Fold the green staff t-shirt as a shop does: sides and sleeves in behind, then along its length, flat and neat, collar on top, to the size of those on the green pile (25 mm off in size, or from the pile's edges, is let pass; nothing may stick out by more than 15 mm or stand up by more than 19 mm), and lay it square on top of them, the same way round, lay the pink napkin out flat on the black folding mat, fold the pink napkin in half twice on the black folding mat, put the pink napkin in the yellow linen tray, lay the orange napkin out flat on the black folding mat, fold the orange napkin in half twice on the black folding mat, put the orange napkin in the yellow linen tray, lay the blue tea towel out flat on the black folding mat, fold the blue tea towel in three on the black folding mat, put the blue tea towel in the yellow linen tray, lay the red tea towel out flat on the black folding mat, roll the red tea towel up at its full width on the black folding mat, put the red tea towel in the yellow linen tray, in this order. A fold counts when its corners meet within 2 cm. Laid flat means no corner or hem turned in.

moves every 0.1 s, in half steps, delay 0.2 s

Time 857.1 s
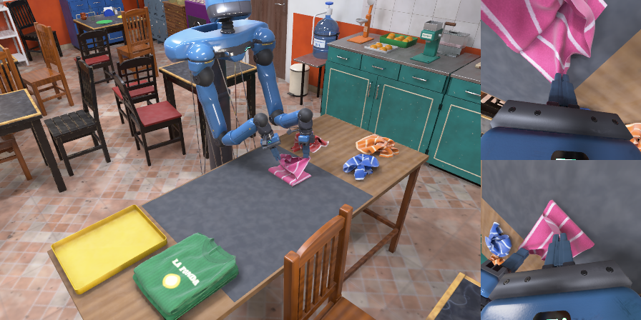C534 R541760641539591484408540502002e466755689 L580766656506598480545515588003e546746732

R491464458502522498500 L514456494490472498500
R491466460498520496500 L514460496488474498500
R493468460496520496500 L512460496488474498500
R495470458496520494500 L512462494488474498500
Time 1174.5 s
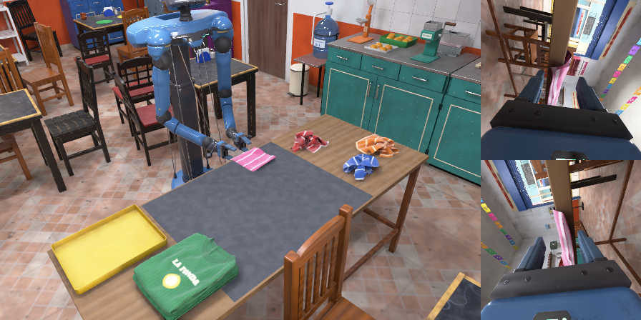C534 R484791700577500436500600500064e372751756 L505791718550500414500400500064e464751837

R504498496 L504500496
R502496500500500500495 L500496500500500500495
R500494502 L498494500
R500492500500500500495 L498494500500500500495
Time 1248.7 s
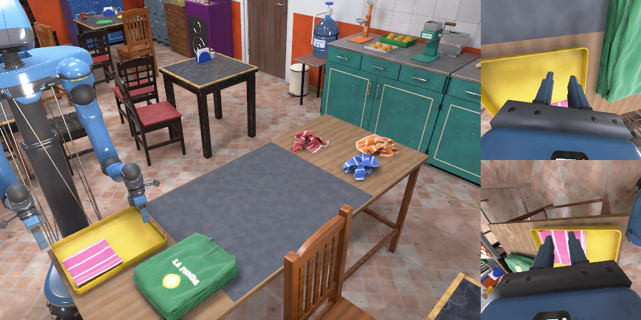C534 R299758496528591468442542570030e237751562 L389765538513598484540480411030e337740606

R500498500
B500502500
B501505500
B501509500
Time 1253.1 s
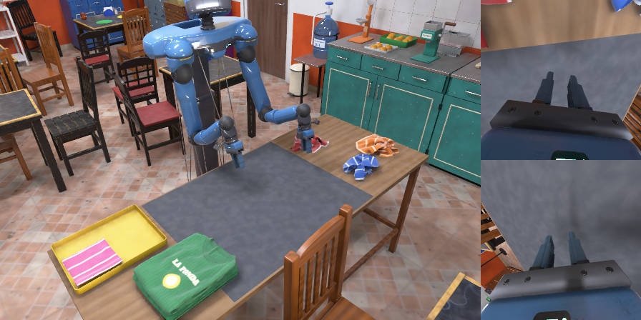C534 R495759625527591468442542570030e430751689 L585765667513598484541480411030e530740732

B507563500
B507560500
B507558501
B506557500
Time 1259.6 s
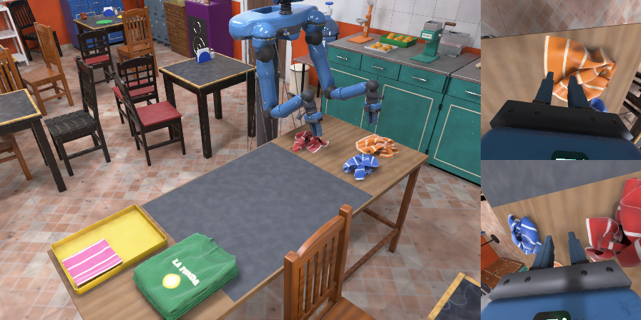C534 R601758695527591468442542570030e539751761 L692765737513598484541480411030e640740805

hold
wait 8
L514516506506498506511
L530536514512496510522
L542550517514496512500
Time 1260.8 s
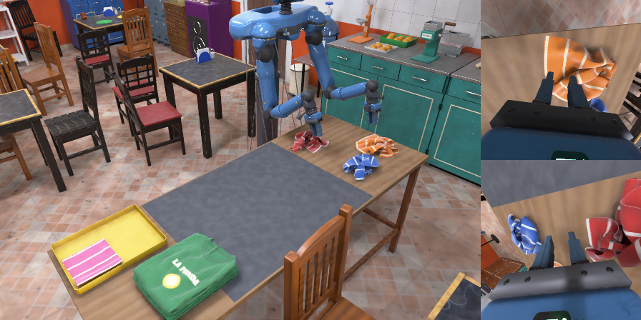C534 R601758695527591468442542570030e539751761 L692765737513598484541480411030e640740805

L544558517514498512500
L534556513512498508500
L520550508508498506500
L510542506504500504500
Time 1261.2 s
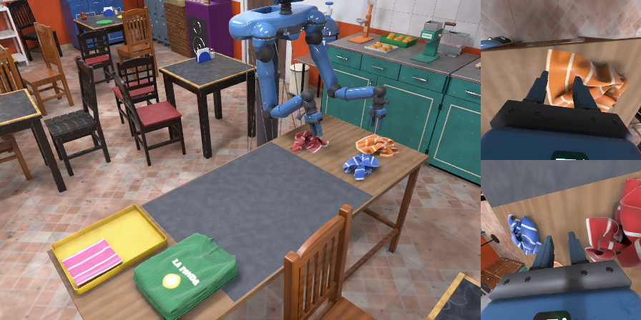C534 R601758695527591468442542570030e539751761 L700775741504600494544493410052e646736802

L506532504504502502500
L502518502502500502500
hold
hold
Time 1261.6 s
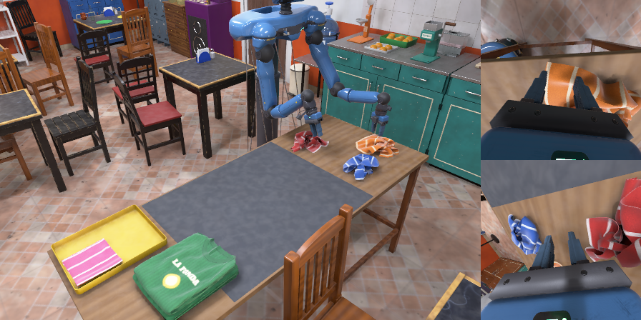C534 R601758695527591468442542570030e539751761 L703785742500600500544500410052e649734801

hold
L500506500500500500496
L500514500
L502522500
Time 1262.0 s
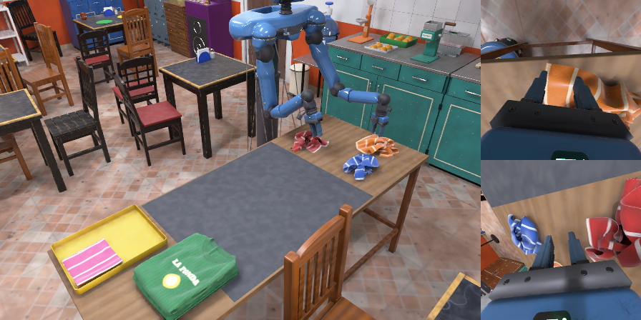C534 R601758695527591468442542570030e539751761 L703786742500600500545500411052e649734801

L504526500500500500506
L504522500
L502516502
hold
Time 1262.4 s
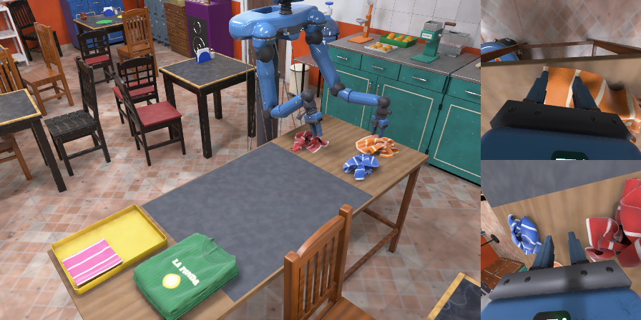C534 R601758695527591468442542570030e539751761 L704791742500600500545500411048e649734801

L500514502500500500490
L500514502500500500490
L500514502500500500490
hold
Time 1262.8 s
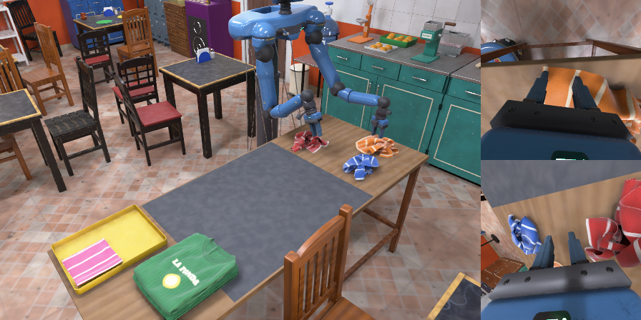C534 R601758695527591468442542570030e539751761 L704791742500600500545500411048e649733800

L500514502500500500503
hold
L498514502500500500490
L498514502500500500490
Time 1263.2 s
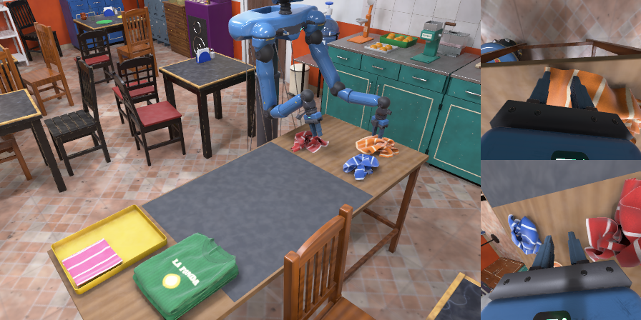C534 R601758695527591468442542570030e539751761 L704791742500600500545500411041e649733800

L498514502500500500490
hold
hold
L500514500500500500503
L500514502500500500494
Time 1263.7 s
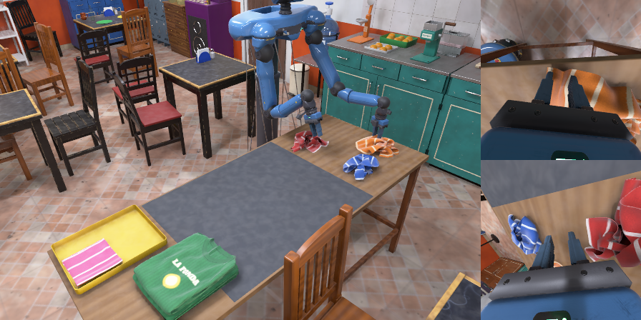C534 R601758695527591468442542570030e539751761 L704791742501600500545500411032e649734801

L498514502500500500490
L498514502500500500490
hold
L500514502500500502494
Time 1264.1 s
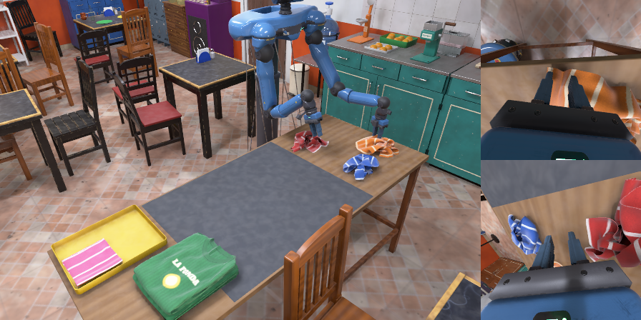C534 R601758695527591468442542570030e539751761 L704791742501600500545500411026e649733800

hold
L500512502500500500500
hold
L500512502500500500493
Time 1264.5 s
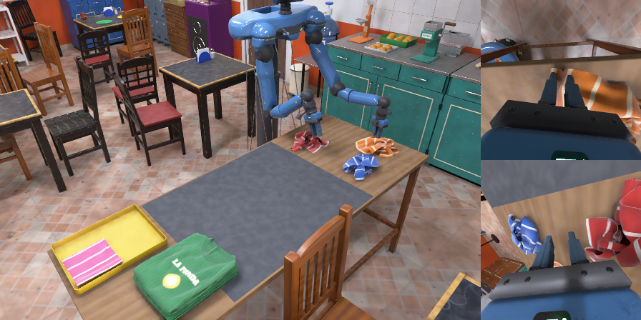C534 R601758695527591468442542570030e539751761 L704791742500600500545500410019e650733800

hold
hold
hold
L500512500500500500495
hold
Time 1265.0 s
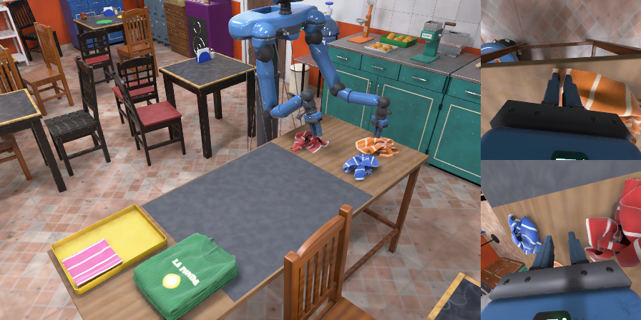C534 R601758695527591468442542570030e539751761 L704791742500600500545500410013e649734801

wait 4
L498512502
hold
L500512502500500502495
hold
hold
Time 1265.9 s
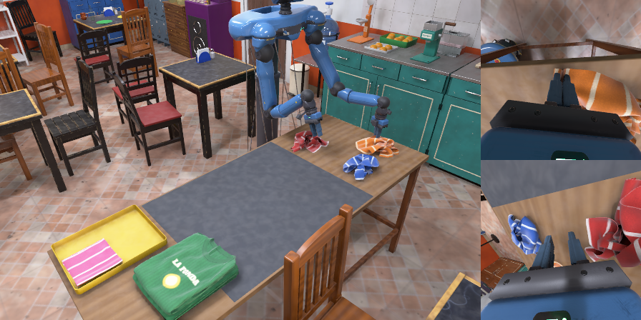C534 R601758695527591468442542570030e539751761 L704791742501600500545499410006e649734801

hold
hold
L498510500
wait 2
L498510502500500500500
hold
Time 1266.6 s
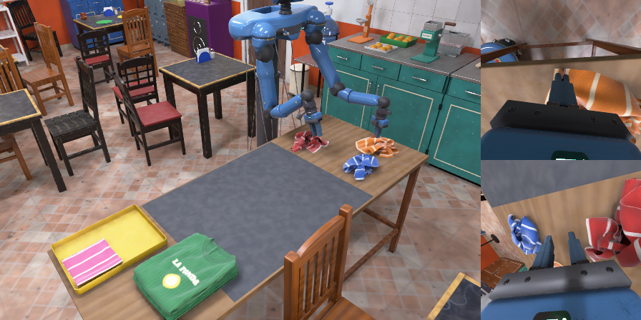C534 R601758695527591468442542570030e539751761 L704791742500600500545500410002e649734801

hold
hold
L496492500496498498500
L494470500492496494500
L490444500490496490500
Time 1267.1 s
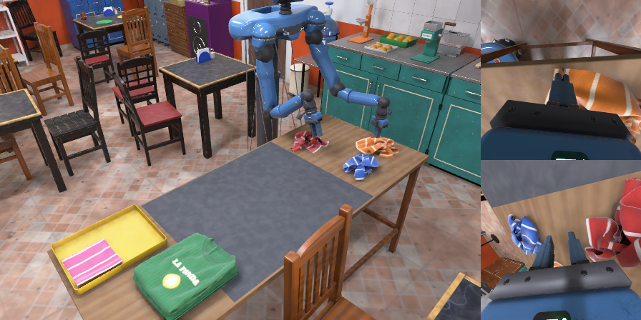C534 R601758695527591468442542570030e540751761 L704791742501600499545499410002e649734801

L486428500488496490500
L482422500486494490500
L480424500482494488500
L478424500480492486500
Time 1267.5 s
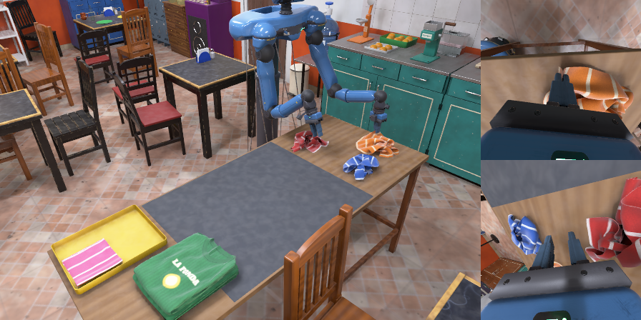C534 R601758695527591468442542570030e540751761 L702780742507599492547489412002e645738805

L478424502480492486500
L478424504480492486500
L478424504478494484500
L478426502480494486500
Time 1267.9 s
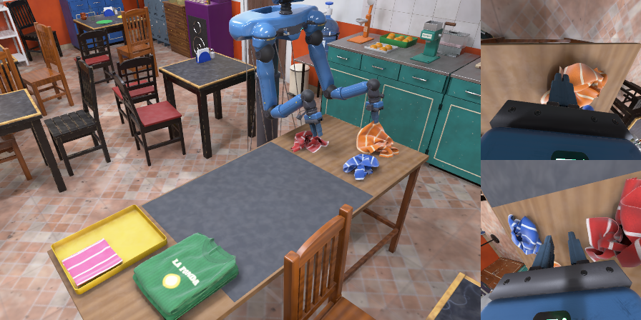C534 R601758695527591468442542570030e540751761 L697763742518596478550472418002e639742809

L478426502482494488500
L480424500482496490500
L480424500482496490500
L480428502482494488500
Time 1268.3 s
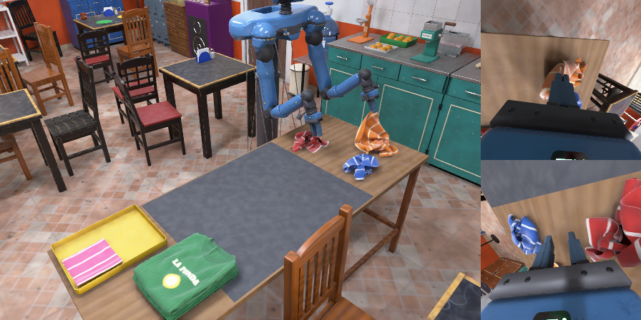C534 R601758695527591468442542570030e540751761 L692746743530589465549454426002e635744812

L482434502482494488500
L488450500482496488500
L494466498482496490500
L498484500488498494500
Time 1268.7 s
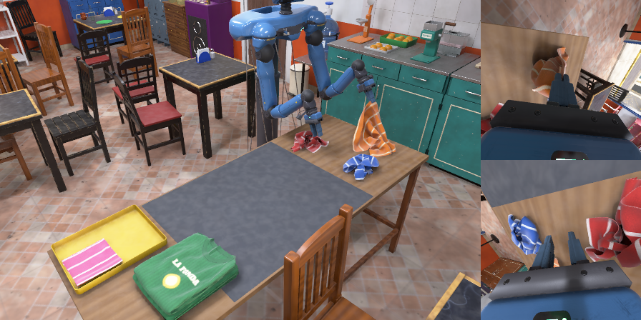C534 R601758695527591468442542570030e540751761 L688730743539580455548441435002e634744811

hold
L500500500
hold
hold
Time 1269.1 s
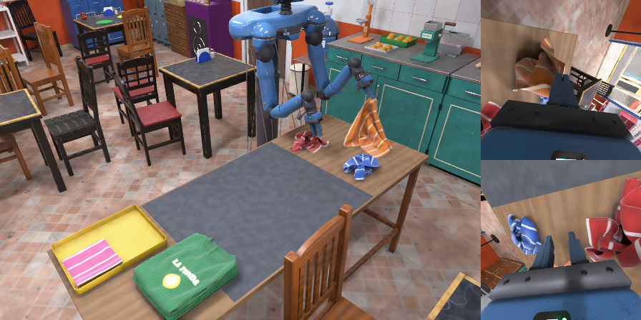C534 R601758695527591468442542570030e540751761 L687726743543574449545433441002e632745813

hold
hold
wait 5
R510500506500490506500 L500500502
R524502514502480512505 L498502504
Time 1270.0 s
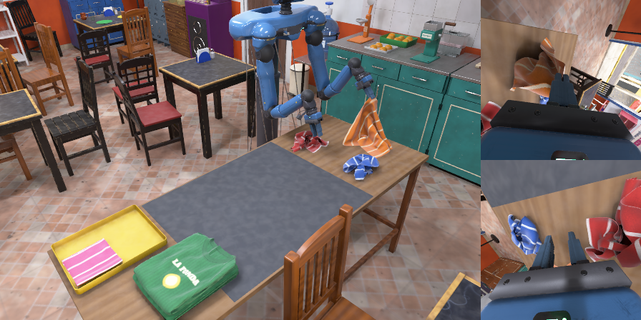C534 R601758695527591468442542570030e539751761 L687726743543574449545433441002e632745813

R542506525502476512500 L500506506
R555508533502476512510 L500510508502500500500
R565508539502476514500 L500510510
R573508541502474514500 L500508512500500502500
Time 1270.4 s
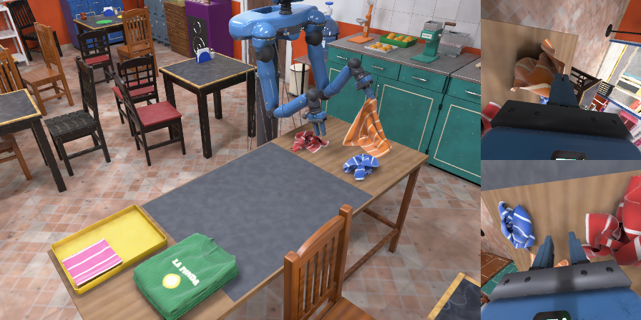C534 R608760699524593472429536561038e543750759 L687727744543574449545433441002e632746814

R573510541502476512500 L500510512
R567512537504476512500 L500510512
R559512533506476512500 L500510512502500500500
R554514531506476510504 L500510512
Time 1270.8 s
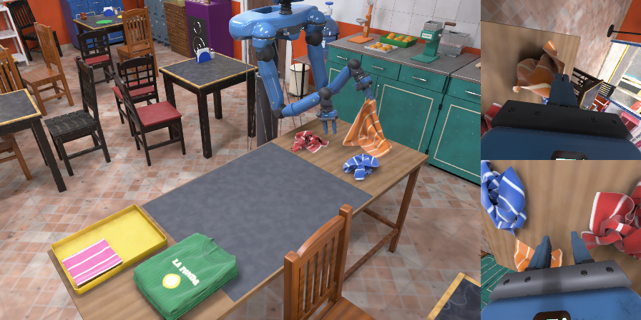C534 R624762708519596478416527547040e553747756 L687729746543575449546434441002e631746816

R552520531508478510500 L498512514
R552524531508478510508 L498514514500500502500
R550526527508478510500 L500514512
R550530523508478512500 L502512512
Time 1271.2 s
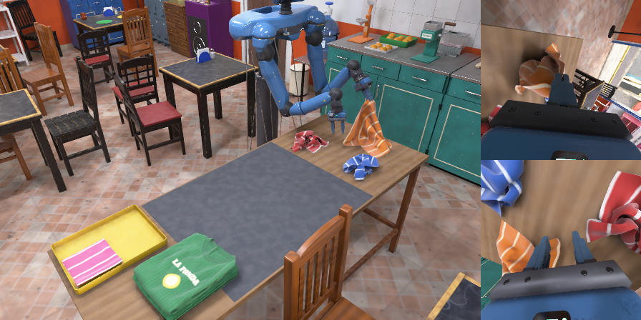C534 R636766714513598486407517532048e563744755 L687732749543576450546435440002e629748819

R544532523508478512500 L500510510502500500500
R536534521508478510500 L500506506
R532540517508484506500
R528544512506492506500
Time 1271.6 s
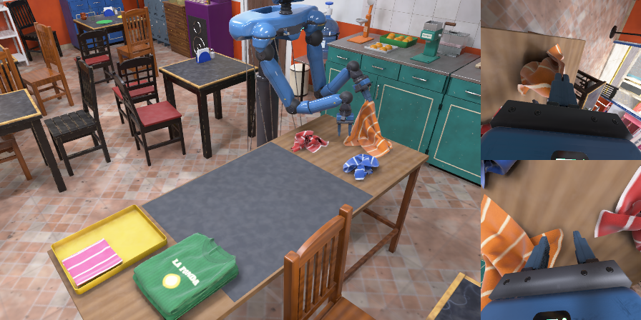C534 R646773720505600493402506516048e572739753 L687734752542576451547435440002e628749822

R522542508506494506500 L498500500
R518532504506494504500
R510518502504496502500
hold
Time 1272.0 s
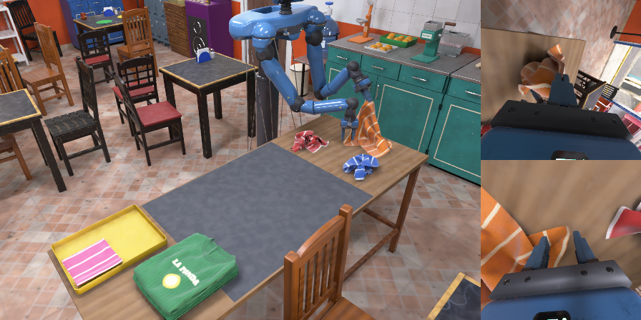C534 R652783722500600499400500509048e578735752 L687735752542576451547435439002e628749822

R498500502
hold
hold
hold
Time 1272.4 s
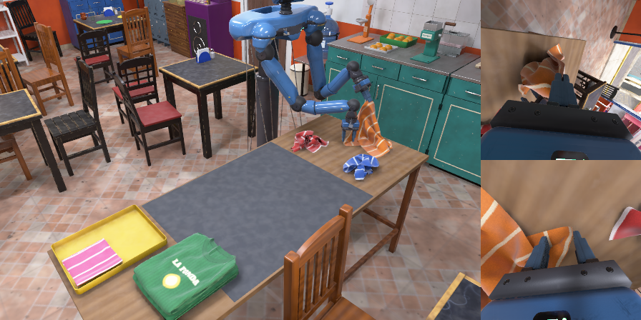C534 R653784722500600500400500508048e579734752 L687735752542576451547435439002e627749822

R500508500500498500500
R502516502500496500500
R502524502500496500500
R502528500500496500500
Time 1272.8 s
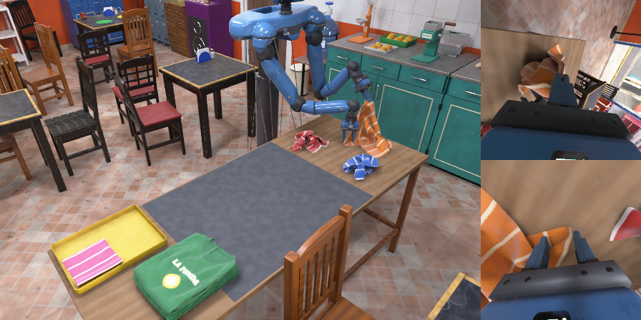C534 R653785722500600500400500507048e579734752 L687735752542576451547435439002e627749822

R502526500500496500500
R502520502500496500500
R502510502
R500508502500498500500
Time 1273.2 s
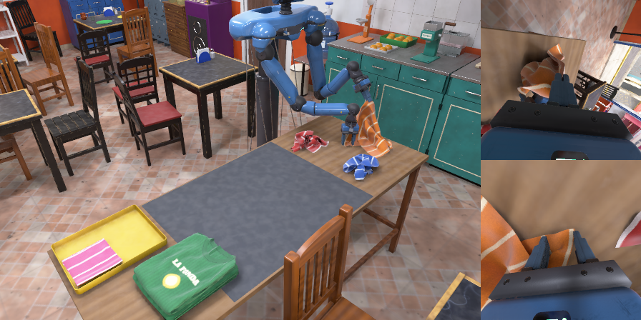C534 R654791722500600500400500504048e579734752 L687735752542576451547435439002e627749822

R498508502500498500490
R498508502500500500490
R498508502502500500490
hold
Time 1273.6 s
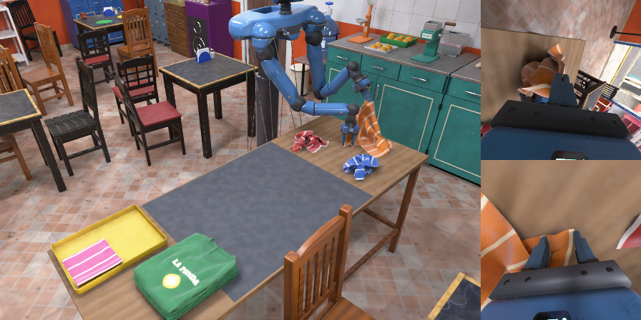C534 R654791722500600500400500502048e579734752 L687735752542576451547435439002e627749822

R498508500500500500503
hold
R498508500500500502490
R498506500502500502490
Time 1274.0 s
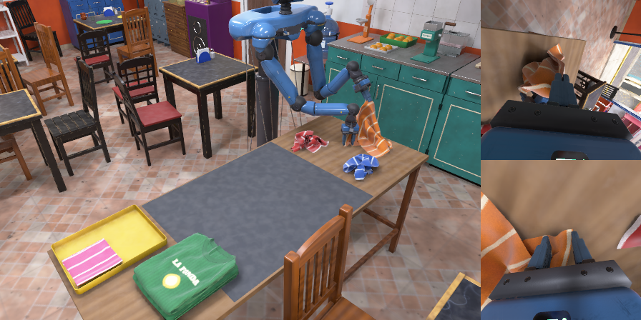C534 R654791723500600500400500502041e579734752 L687735752542576451547435440002e627749822

R498506500502500500490
hold
hold
hold
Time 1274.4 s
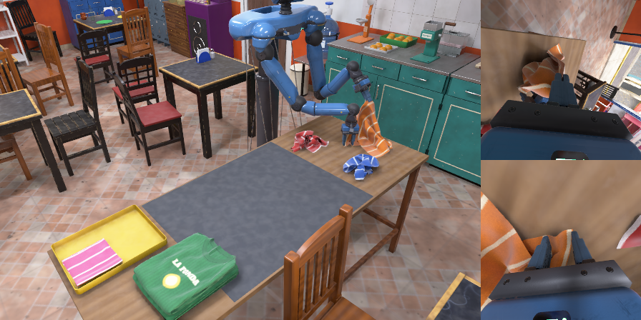C534 R654791723500600500400500502041e580734752 L687735752542576451547435440002e627749822

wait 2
R498506500500500500496
R498506500500500500503
R498506500500502500495
hold
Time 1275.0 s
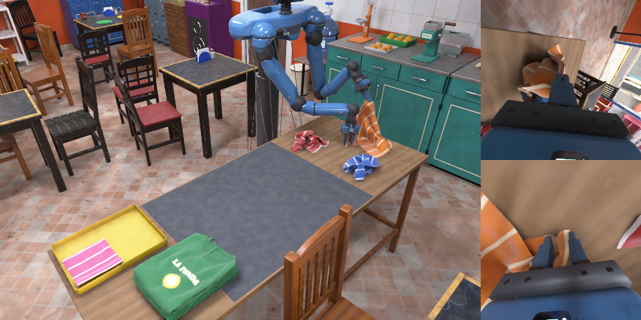C534 R654791722500600500400500502031e579734752 L687735752542576451547435440002e627749822

hold
R496506500
hold
hold
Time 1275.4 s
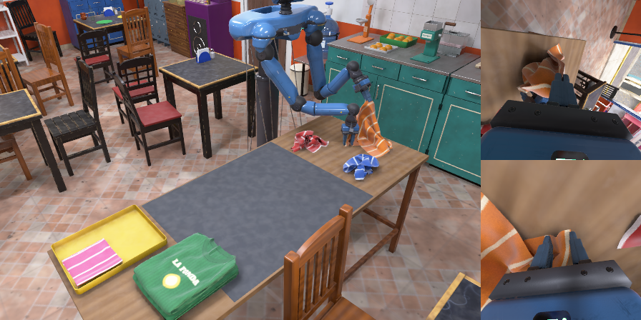C534 R654791722501600500400501503034e579734752 L687735752542576451547435440002e627749822

R498506500500500502492
hold
hold
hold
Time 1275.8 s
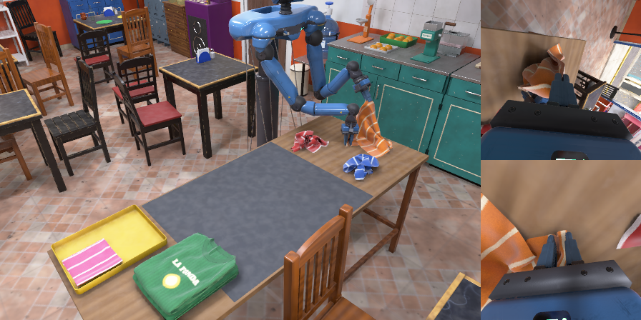C534 R654791722500600500400500503019e579734752 L687735752542576451547435440002e627749822

R498506500500500500493
hold
R498506500
R498506500500500500495
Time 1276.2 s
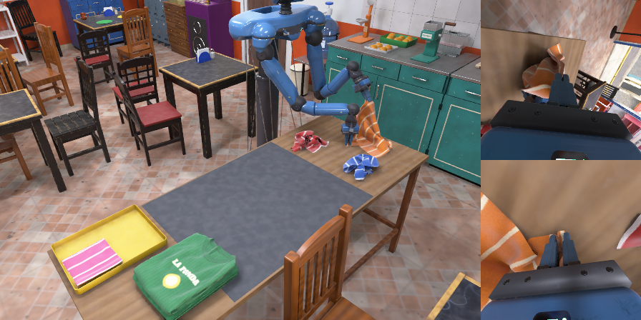C534 R654791722500600500400500503013e579734752 L687735752542576451547435439002e627749822

hold
hold
hold
hold
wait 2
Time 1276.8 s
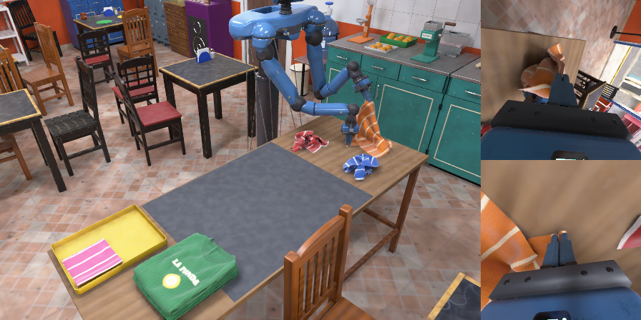C534 R654791722501600500400501503006e579734752 L687735752542576451547435439002e627749822

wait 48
R498504502
hold
R498504500
hold
hold
R496486498498506498500 L504494498
R494464496494512494500 L506490496
R492442492492514492495 L506484496
R490430488492514492500 L506480496
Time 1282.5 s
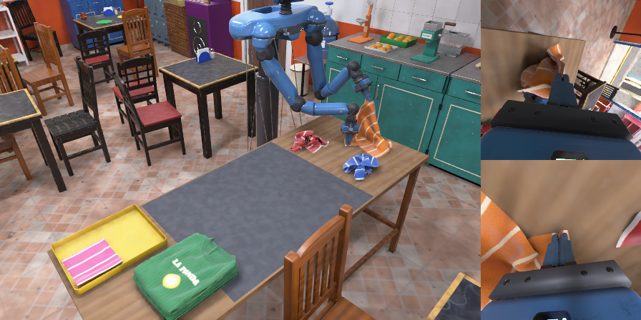C534 R654789722502600498400502506005e579735752 L688734751542576451547436439002e628748822

R490436484490516490500 L508480496
R490446484490516488500 L510480496498498500500
R490452482490516488500 L510482494
R490452480490518486500 L508482492498500498500
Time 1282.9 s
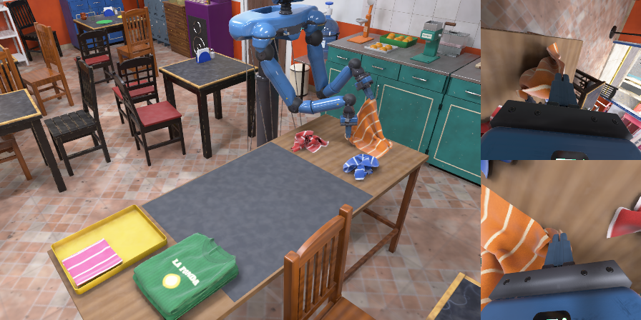C534 R652775719509599491402511517002e575737753 L689730750542576451547435440002e631747818

R490452476490518486500 L508482492498500498500
R490454474490518486500 L510482494
R488454474490518486500 L512482492498498500500
R488452474490518486500 L510482492
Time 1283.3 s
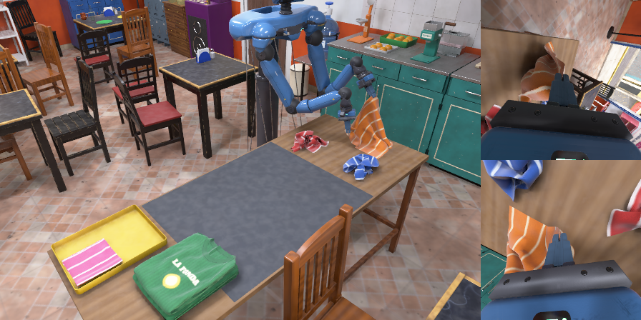C534 R650764714518597482407523528002e572739754 L691726749543575450547434441002e634746815

R488448474490518486500 L510480490498500498500
R488444472490518486500 L510480490498500498500
R490440472490516484500 L508478488496500498500
R492436472490516482500 L508476488
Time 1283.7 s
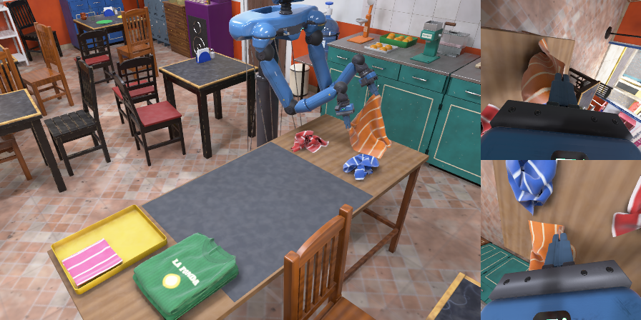C534 R647753708525592471415535538002e570740753 L694722747544574449547433442002e637744812

R494432472492516480500 L508474488496498498500
R494428470492516480500 L510474488
R495424468492514480500 L510476486496500498500
R495424468492514480500 L510474486496500498500
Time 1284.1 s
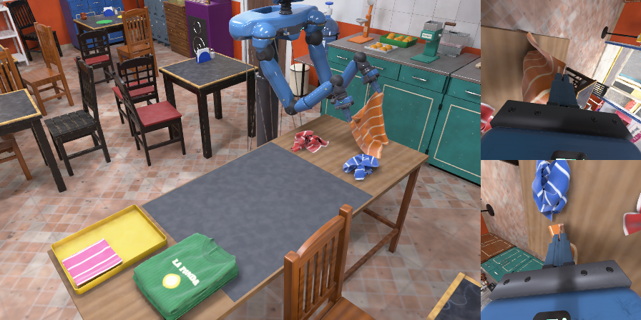C534 R645738702534586462426549546002e570740752 L696717744545573448546431444002e640741808

R495426468490516480500 L510472486
R495426468490516480500 L510470484496498498500
R493422468494514482500 L508470482
R493420468496510484500 L506466482496500498500
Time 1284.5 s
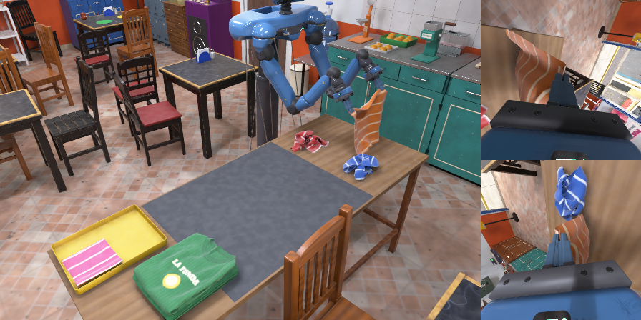C534 R644722695542577452440563550002e573737748 L698711741546571446546430446002e644738804

R494430472494510484500 L502468482496500496500
R494446478496510486500 L500478482496500496500
R496470490498506490500 L500486490
R500490498
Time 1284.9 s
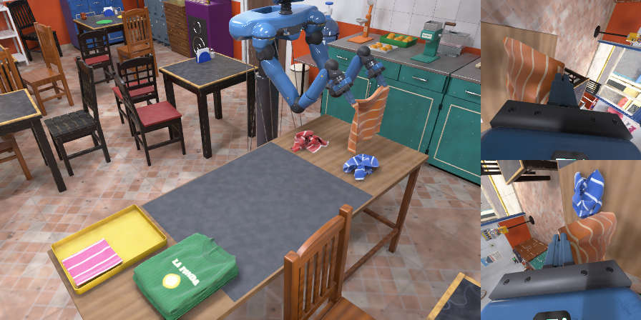C534 R642706688546570446453572552002e578732743 L699704737547568445544427448002e646734800

hold
hold
hold
L500500500
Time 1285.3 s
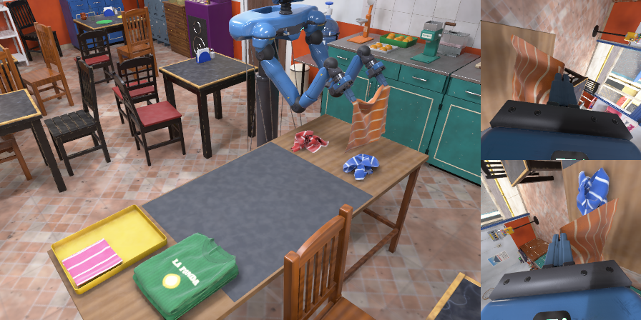C534 R642703688548568444456573552002e578731742 L699703736548568444544427448002e647734798

hold
hold
hold
R498494500 L500494500
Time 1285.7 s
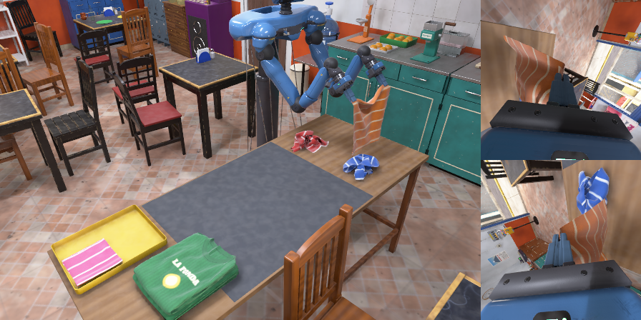C534 R642703687548568445456573552002e578731742 L699703736548568444544427448002e647734798

R498480500e500482500 L500480500e502480498
R500462500e500464500 L500464500e500464500
R500452500e502454500 L498452502e502454498
R498450502e504454498 L498448502e504454494
